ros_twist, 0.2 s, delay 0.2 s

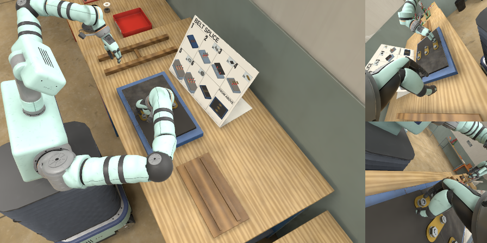R 443 -35 912, 0 0 -100, -49 87 0, 19, tips 13 17 105, 13 61 106, 6 36 62. L 427 247 1000, 0 -1 -100, -43 90 -1, 17, tips 13 -19 104, 13 -61 105, 5 -37 62. Base. Camera 287 -716 1887, 25 50 -83, 90 -44 0

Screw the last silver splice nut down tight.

right_twist: {linear: {x: -0.003, y: -0.001, z: 0.003}, angular: {x: 0.00, y: -0.01, z: 0.22}}
right_gripper: {position: 0.019}
right_thumb: {thumb_x: 0.000, thumb_y: 0.000, thumb_z: 0.000}
right_index: {index_x: 0.000, index_y: 0.000, index_z: 0.000}
right_middle: {middle_x: 0.000, middle_y: 0.000, middle_z: 0.000}
left_twist: {linear: {x: -0.001, y: 0.002, z: 0.000}, angular: {x: 0.00, y: 0.00, z: 0.00}}
left_gripper: {position: 0.017}
left_thumb: {thumb_x: 0.000, thumb_y: 0.000, thumb_z: 0.000}
left_index: {index_x: 0.000, index_y: 0.000, index_z: 0.000}
left_middle: {middle_x: 0.000, middle_y: 0.000, middle_z: 0.000}
cmd_vel: {linear: {x: 0.000, y: 0.000}, angular: {z: 0.00}}
